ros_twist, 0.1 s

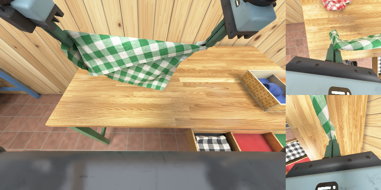R 510 -211 1098, 42 1 -91, 91 2 42, 2. L 499 229 1102, 40 -6 -91, -31 -95 -7, 3. Base. Head 0 55. Camera 204 0 1244, 57 0 -82, 0 -100 0

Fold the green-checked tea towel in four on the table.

right_twist: {linear: {x: 0.096, y: 0.009, z: -0.052}, angular: {x: 0.00, y: 0.13, z: 0.01}}
right_gripper: {position: 0.000}
left_twist: {linear: {x: 0.092, y: -0.004, z: -0.060}, angular: {x: 0.09, y: 0.09, z: 0.00}}
left_gripper: {position: 0.006}
cmd_vel: {linear: {x: 0.000, y: 0.000}, angular: {z: 0.00}}
head: {pan: 0.00, tilt: 0.00}
